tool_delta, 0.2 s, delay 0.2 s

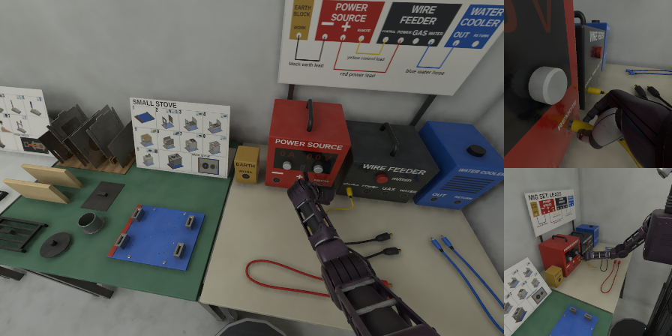R 262 643 460, 11 78 62, 98 1 -18, 4, tips 13 27 104, 13 51 105, 5 38 53, -8 36 47, -19 35 43. Base. Head 7 48. Camera 701, 0 75 66, 100 0 0

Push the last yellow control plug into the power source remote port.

R508499504499500513496t505521492i504480491m500500501r500500500l500500500 B500500500
